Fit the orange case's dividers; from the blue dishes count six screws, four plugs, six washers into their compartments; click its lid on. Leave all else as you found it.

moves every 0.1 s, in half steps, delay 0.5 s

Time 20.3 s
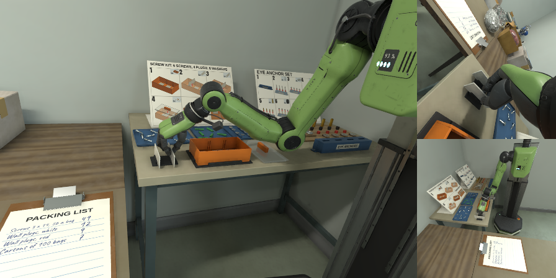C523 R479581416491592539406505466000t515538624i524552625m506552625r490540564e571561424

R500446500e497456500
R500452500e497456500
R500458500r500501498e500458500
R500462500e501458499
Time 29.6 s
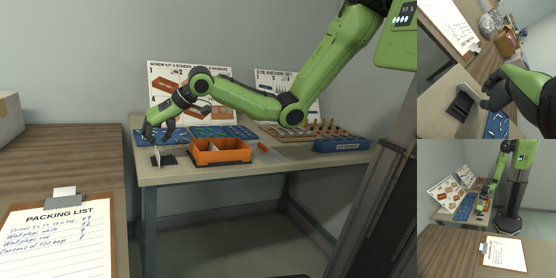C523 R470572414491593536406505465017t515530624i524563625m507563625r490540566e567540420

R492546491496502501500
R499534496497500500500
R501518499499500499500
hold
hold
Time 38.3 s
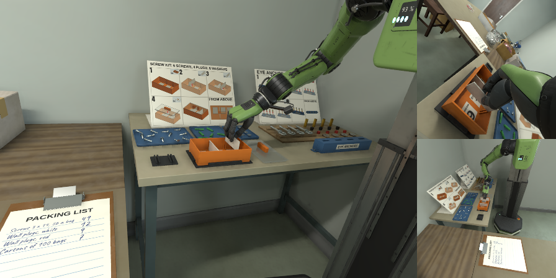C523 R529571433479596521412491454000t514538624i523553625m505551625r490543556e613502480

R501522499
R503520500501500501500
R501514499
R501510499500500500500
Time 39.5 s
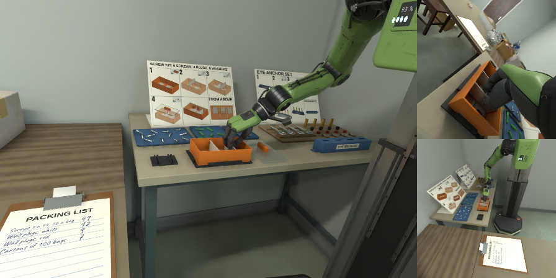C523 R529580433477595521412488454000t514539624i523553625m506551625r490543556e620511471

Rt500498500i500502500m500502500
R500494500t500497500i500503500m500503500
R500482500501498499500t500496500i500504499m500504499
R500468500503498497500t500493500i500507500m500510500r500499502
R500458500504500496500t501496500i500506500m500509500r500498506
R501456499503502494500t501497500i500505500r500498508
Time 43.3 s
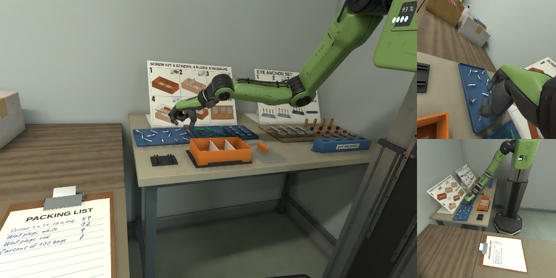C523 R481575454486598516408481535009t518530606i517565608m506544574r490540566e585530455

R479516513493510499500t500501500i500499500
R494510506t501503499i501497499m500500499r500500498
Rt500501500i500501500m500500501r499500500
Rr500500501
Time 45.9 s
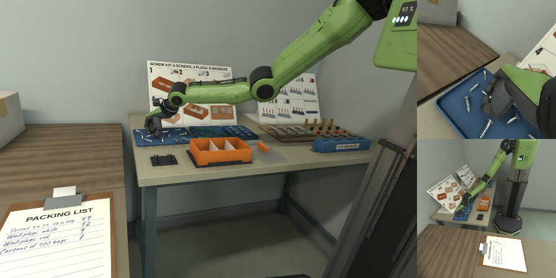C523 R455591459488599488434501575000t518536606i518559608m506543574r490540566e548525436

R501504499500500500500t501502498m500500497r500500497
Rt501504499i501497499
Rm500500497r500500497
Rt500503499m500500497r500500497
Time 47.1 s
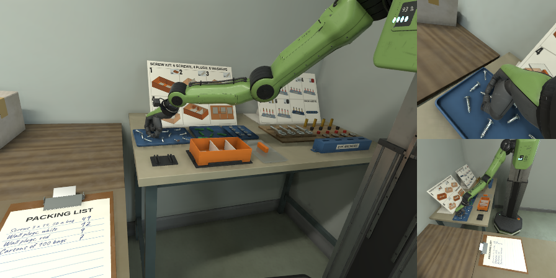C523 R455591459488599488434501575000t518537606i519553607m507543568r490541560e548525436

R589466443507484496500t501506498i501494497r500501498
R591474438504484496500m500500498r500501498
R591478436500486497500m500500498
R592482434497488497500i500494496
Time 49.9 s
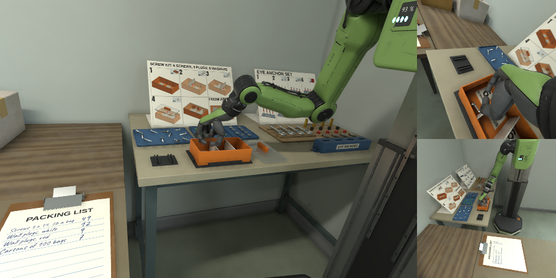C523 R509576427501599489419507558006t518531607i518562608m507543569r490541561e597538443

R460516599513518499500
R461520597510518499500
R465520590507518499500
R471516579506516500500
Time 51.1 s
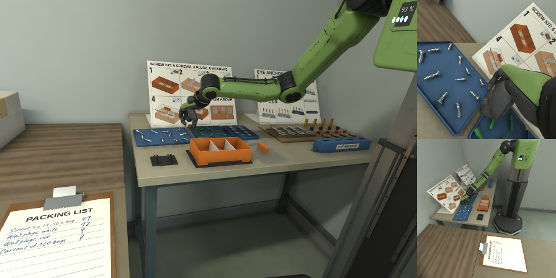C523 R489581474504599510436494576007t518531607i518563608m507543574r490540566e577528456

R501500499
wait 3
R490516493497496497500
R483530486496492496500
R485536484496492493500
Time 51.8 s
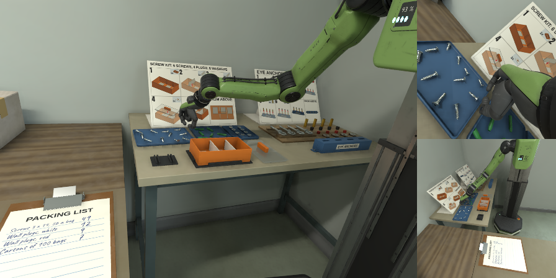C523 R489581475504599510436494577007t518531607i518563608m507543574r490540566e577528456

R490534490497494494500
R496526496497496497500
R501518499499500499500
hold
hold
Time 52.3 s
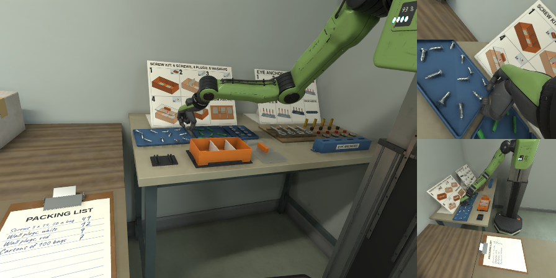C523 R487584473505599509434497575007t518531607i518563608m507543574r490540566e575529454

R500502500i499500500
hold
Rt500504500i500496500
Rt500505500
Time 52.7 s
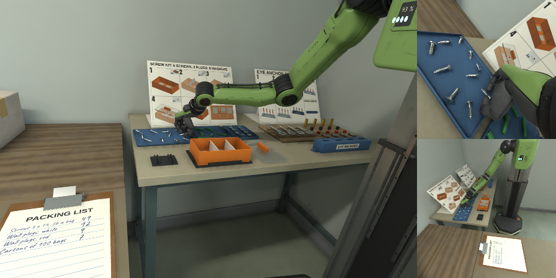C523 R486590472508599507432500573007t518531607i518563608m507543574r490540566e572530451

Ri501496501
Rt500503500i501496501
Ri501496501
Ri500495500
Rt500502500i500495500
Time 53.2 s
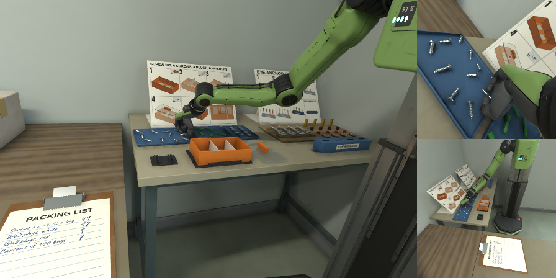C523 R486590472508599507432500573005t518532607i518561607m507543574r490540566e572530451

Rt500500499i500498500
Ri500499499
Rt501502498i501497498m500500497r500500498
Ri500498498r500500497
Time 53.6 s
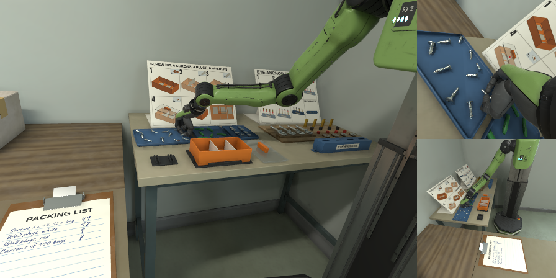C523 R486590472508599507432500573000t518536607i519556608m507543574r490540566e572530451

Rt500504498i500497499m500500497
Rm500500497r500500497
Rm500500497
Rm500500497r500501498
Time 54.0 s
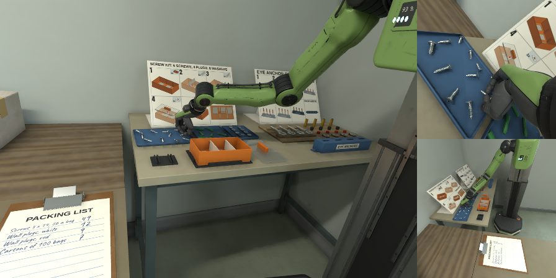C523 R486590472508599507432500573000t518536606i519554607m507544574r490540565e572530451

R500498500r500501498
R501484496503498500500t501503499
R506466489504496501500
R517454463504490501500t501504499i501496498m500500499
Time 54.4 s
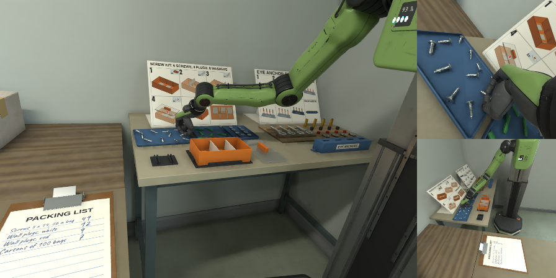C523 R486590472508599507432500573000t517537605i519553607m507544570r490540562e572530451

R533452437501484501500i501495498m500501498r500501499
R542458420499480501500t500505498i501495497r500501498
R543468413496480501500t501506498i501494497m500500497
R542478408493480501500m500500497r500501498
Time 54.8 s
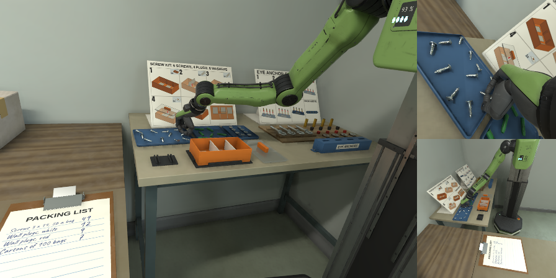C523 R486588471508599508431500573000t517537605i519553607m507544568r490541560e573530451

R543484407490482501500t501506497r500501498
R547488406487484501500
R549496407484486501500
R544508414482490501500
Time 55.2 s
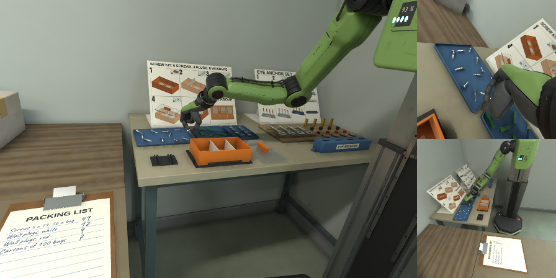C523 R493579458505599510423498564000t518538606i519553608m507545566r490542558e581531453

R537522427482494498500
R523532452486498497500
R511534477493500496500
R501522493497500497500
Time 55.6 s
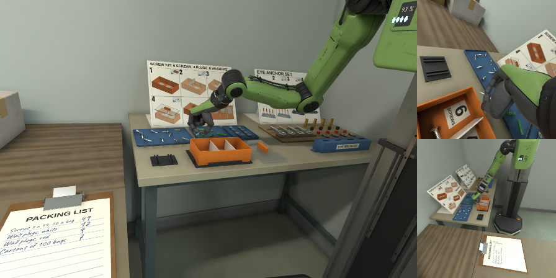C523 R504575437503600501415502553000t518538606i519553608m507544563r490543556e593535448

R500510497
hold
hold
R500498500t500504498i501495497
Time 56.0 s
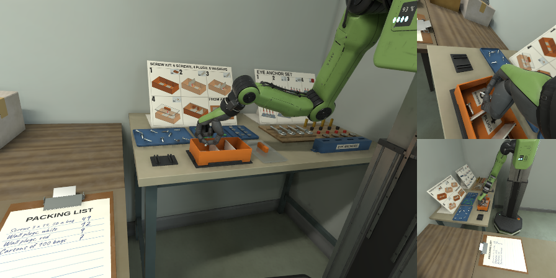C523 R509580427504600492414507551000t518538606i519553608m507544563r490543556e598538443

R500496500t500501499i500498499
Rt500499500i500501500
R497494500t500498500i500502500
R494482503503500503500t500496500i500504500
R490472510504498504500t500494500i499507500m500500501r500499501
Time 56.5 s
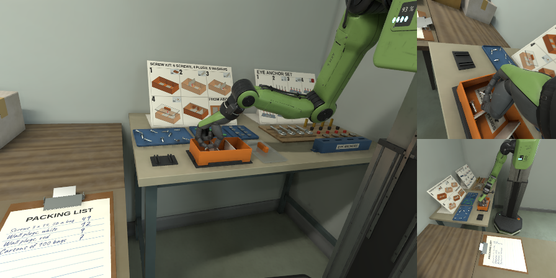C523 R509582426505600491414508550000t518538606i519553608m507544563r490543556e599539441

R472474531513494504500t500495501i499508500m500499505r500498504
R450480552521490502500t500497500m500500506r500499505
R437490567524488499500m499500506r500499505
R433498575525486497500m499500506r500499505
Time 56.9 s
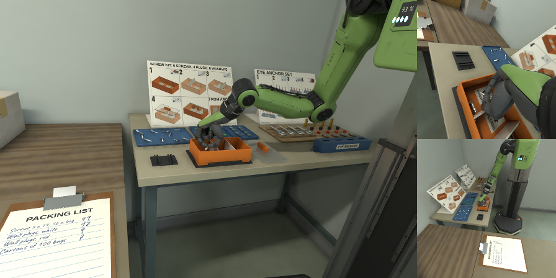C523 R509581426504600492414508550000t518537606i519554608m507544563r490543556e598539441

R433502577524486496500m500499505r500499505
R433502577523488494500
R432506579520490494500m500500502
R433510577517492494500
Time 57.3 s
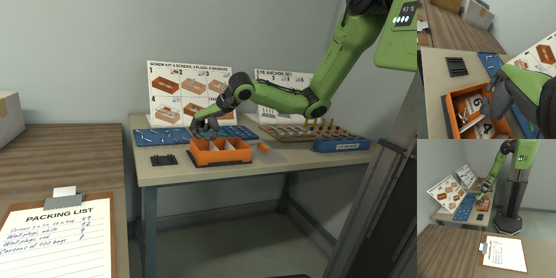C523 R503576433502600500412502547006t517531607i518562608m507544567r490542559e593537445

R439510572514494497500
R447508560510496499500
R463506545507498499500
R476504530
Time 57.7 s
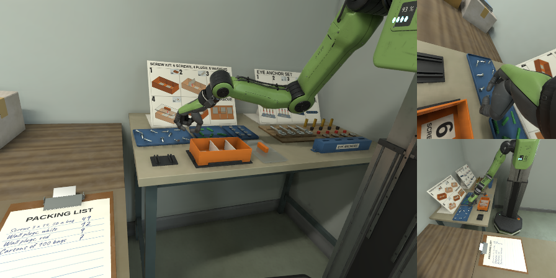C523 R489576449505598518408498539007t517531606i518563608m506543573r490541565e581534448

R489502514
hold
hold
hold
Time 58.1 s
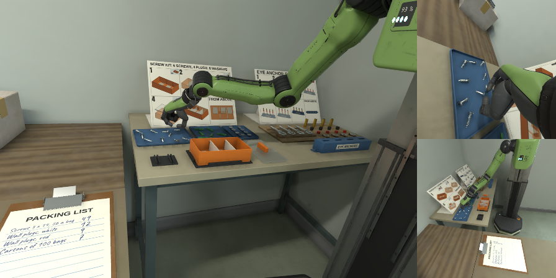C523 R476578464507596528406497534007t517531606i518563608m506543574r490541566e569531448

hold
R499520501499500499500
R496538501497498497500
R497544500496500499500
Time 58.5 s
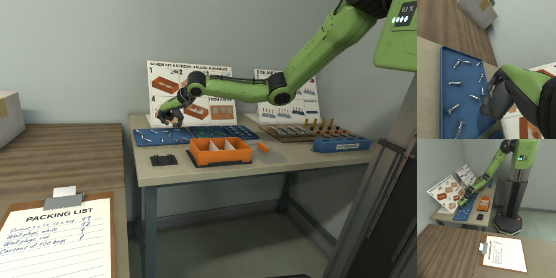C523 R473579468507595529406497534007t517531606i518563608m506543574r490541566e566529448

R500540503496500499500
R501530501
R501518499
R501508499
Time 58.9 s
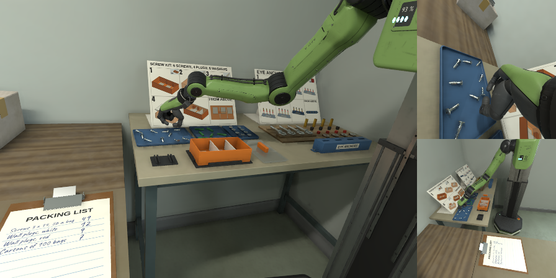C523 R473580468508595529406497534007t517531606i518563608m506543574r490541566e566529448

hold
hold
Rt500505500i500495500
hold
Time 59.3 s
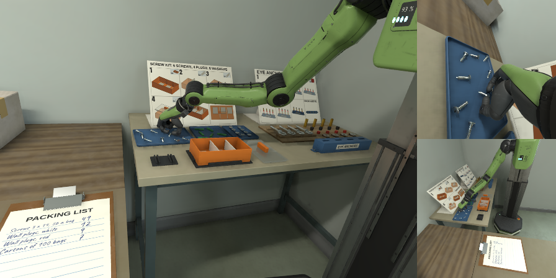C523 R472589468509596527406500533007t517531606i518563608m506543574r490541566e564530445

R500502497i500495500
Ri501495500
Ri500495500
R500502500500502500500t500501500
Rt500502500i500496500
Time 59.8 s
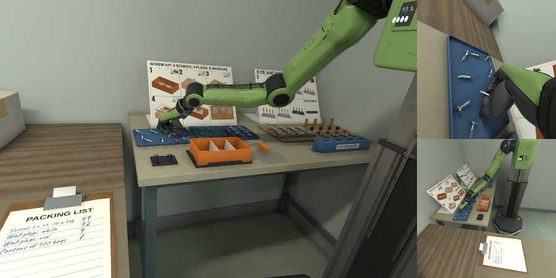C523 R472590468509596526406499533004t517533606i518561608m506543574r490541566e564530445

Rt500503500i500496500
Rt500500499i500499499
R501502501t501502498i501497498m500500498r500500498
Rt501505497i501495497m500500497r500500497
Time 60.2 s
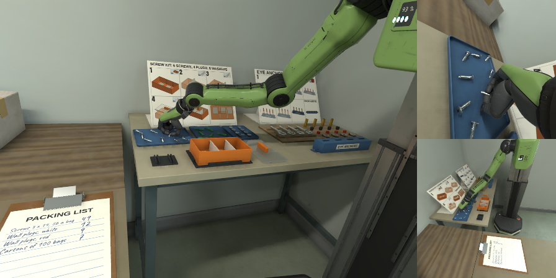C523 R472590468509596526406500533000t517536606i519555607m506543574r490541566e564530445

Rm500500497
Ri501495498m500500497r500500497
R501490499m500500497r500500497
R503474494503500500500t500505498m500500497
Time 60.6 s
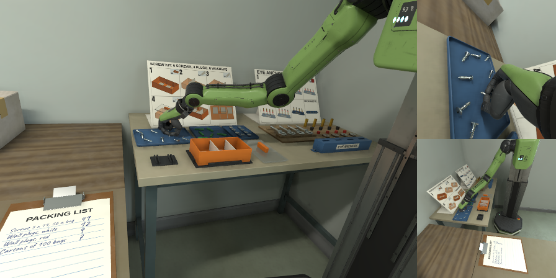C523 R472590468509596526406500534000t517537607i519554608m506543574r490541566e564530444

R516458479501500501500m500500497r500500497
R537450452499500504500t500502499i500497498m500500497
R557454432494504506500m500500497r500501498
R567466425487506507500m500501498
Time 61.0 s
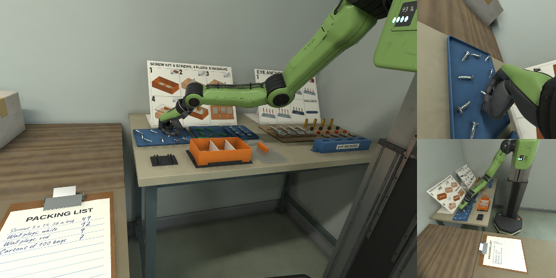C523 R472590468509596526406500534000t518537606i519553607m506543571r490541563e564530445

R570476423484510507500t500503499i500496498m500501498r500501499
R571480421480512506500t501504498i501496497r500501498
R573486420477512506500t501505498i501495497m500501498
R573494420476514504500i501494497
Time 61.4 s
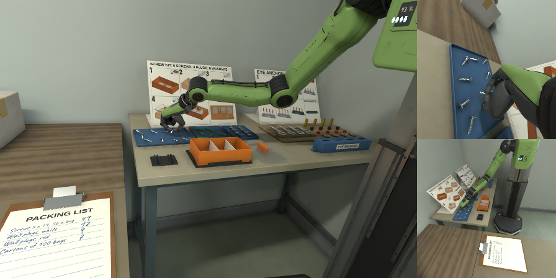C523 R478581461507596525406498534000t518538606i519553608m506543567r490541559e573532448

R570504423475514500500
R566514424475514497500t500506498
R548524441479510496500i501494496r500501499
R526534466487506496500t500505498i501495497
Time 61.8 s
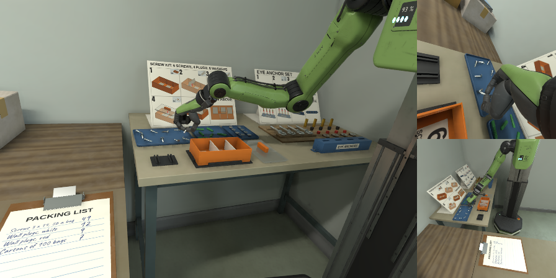C523 R492576445503599513409497541000t518537606i519553608m506544564r490542557e586535448

R507530484494502497500t500504498
R501518496t500502499i501497498r500499501
Rm500499502r500499502
R501500499500500500500m500499503r500499503
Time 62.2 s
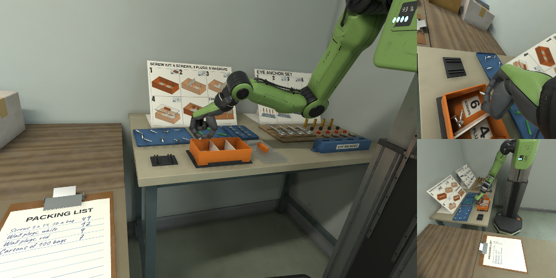C523 R505576431503600498413504549000t518537606i519552608m506545563r490543556e595538444

hold
Rt500501500i500499499m500501500r500500501
R499498499t500500501i499500500m500501498r500500498
R499496499t500498500i500502500
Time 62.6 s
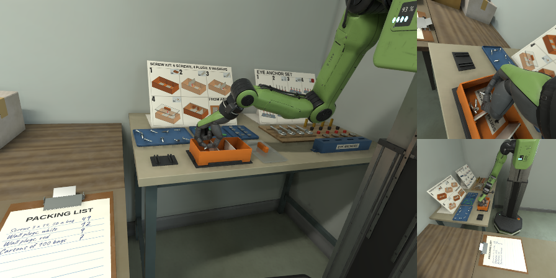C523 R509582426505600491414508550000t518537606i519553608m506545563r490543556e598539441

Rt500497500i500503500
R500490500501500501500t500496500i500504500
R499480501503498503500t500494500i499509500m500499504r500499504
R482474513507492504500t500496500m500498507r500499505
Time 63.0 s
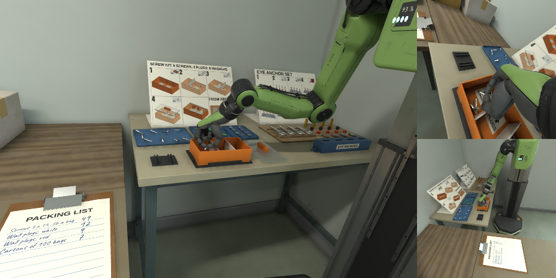C523 R509582426505600491414508550000t518537606i519553608m506544566r490542558e598539441

R455472528516484504500m500498508r500499505
R433478541524476504500m500500506r500499505
R420488548527472502500r500499505
R418498553530470499500m500501502
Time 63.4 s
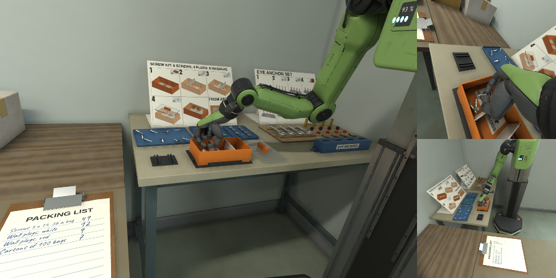C523 R509581426504600491414508550001t518535607i519556608m506545564r490542556e598539441

R420504556531468497500
R422510555530468496500m500500501
R420514556528470495500
R422520555524476496500
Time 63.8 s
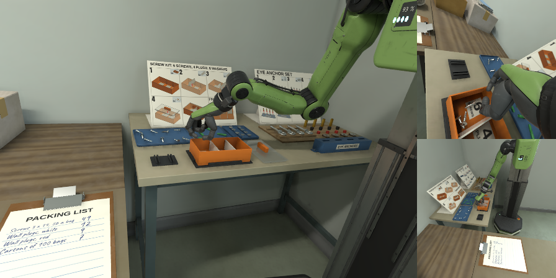C523 R498575433501600505408499539007t517531607i518563608m506543572r490541563e588537444

R430522549518482496500
R450522535511488497500
R473522521
R490518510501498499500
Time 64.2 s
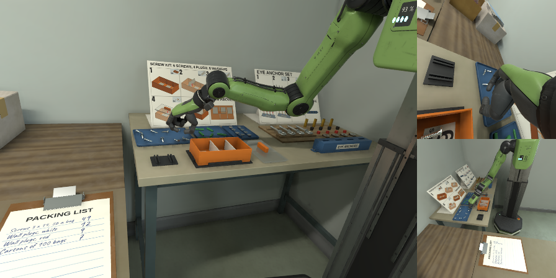C523 R481576445501596526401496516008t517531607i518563608m506544574r490540566e575535443

hold
hold
hold
hold
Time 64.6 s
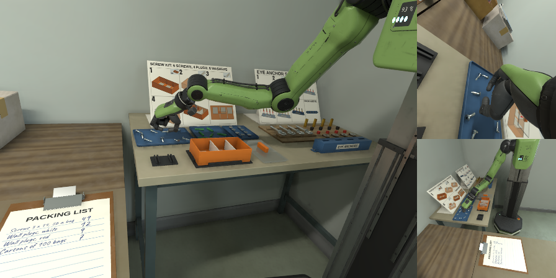C523 R469580454501593537400499505008t517531607i518563608m506544574r490540566e566533441

hold
R500520492497498500500
R500538486496496501500
R500538489497498500500
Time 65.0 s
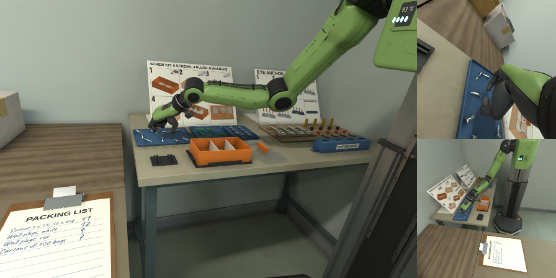C523 R467583455501593538400499504008t517531607i518563608m506544574r490540566e564533440

R501526496499500499500
R500512497
hold
R501504499500500500500
Ri499500500
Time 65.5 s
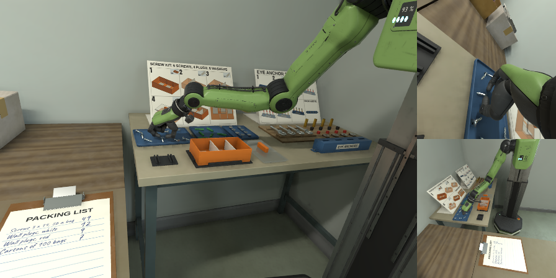C523 R467588453500593536400499502008t517531607i518563608m506544574r490540566e564534439

Rt500504500i500496500
Rt500505500i500495500
hold
Ri500496500
Ri500496501
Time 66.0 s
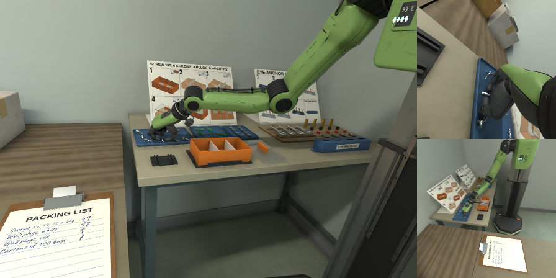C523 R467590453500594535400499502007t517531606i518563608m506544574r490540566e564534438

Rt500501500i500496501
Rt500502500i500496501
R500500500500500500500t500503500i500495500
Rt500503500
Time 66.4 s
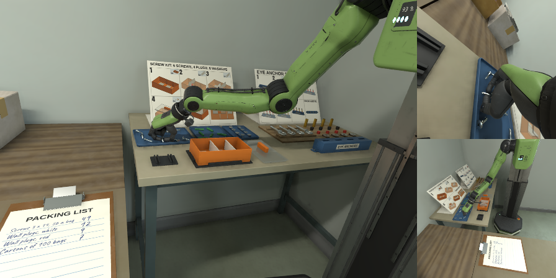C523 R467590453500594535400499502001t517535606i518559607m506544574r490540566e564534438

R504502501t500499499i500499499
R504502501t501502498i501497498m500500499r500500499
R501500501t501504497i501495497m500500497r500500497
R499496501t501505497i501495497
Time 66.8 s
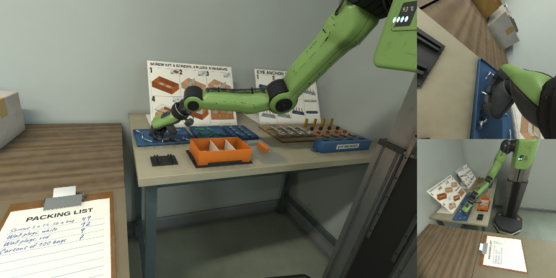C523 R467590453500594535400499502000t517537606i519554608m506544574r490540566e564534437

R499492501t500504498i500496498m500500497r500500497
R500486500t500503499i500498499m500500497r500500497
R501482499501500499500m500500497
R500486500m500500497r500501498
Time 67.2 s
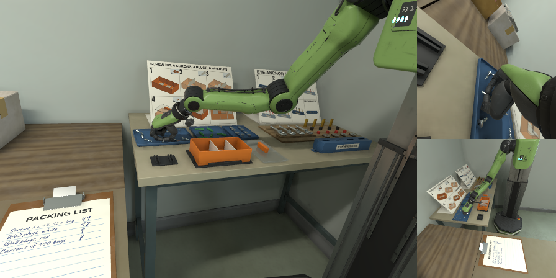C523 R468590453500594535400499502000t518537606i519553608m506544573r490540565e564534438

R499494501500500500500t500502499
hold
hold
R509476494500502503500
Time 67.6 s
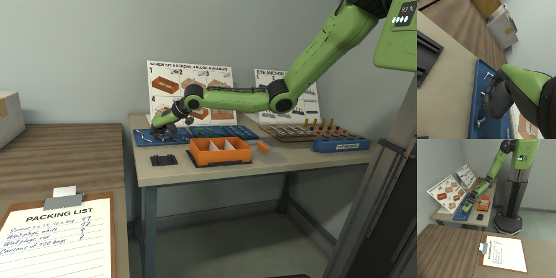C523 R468587453501593536400500503000t518537606i519553608m507544569r490540561e564534438

R521454487499504504500
R544446473491512506500
R564452459483520508500i500497498r500501499
R577462450474528508500t501503499i501496498m500500499
R582472447470532507500t501504498i501496497m500501498r500501498
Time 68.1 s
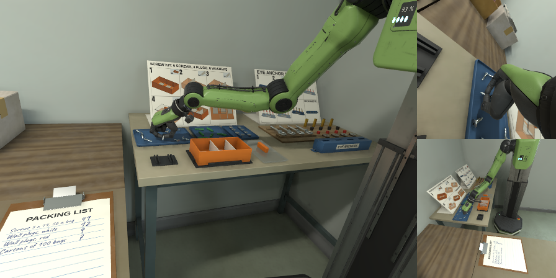C523 R467586453500593536400499503000t518537606i519553608m507544567r490541560e564534438

R584480445469536505500i501495497m500500497r500501498
R584488445466536505500t500505498m500500497r500501497
R585498444466538503500i501494497m500500498
R584508445466536497500t500506498
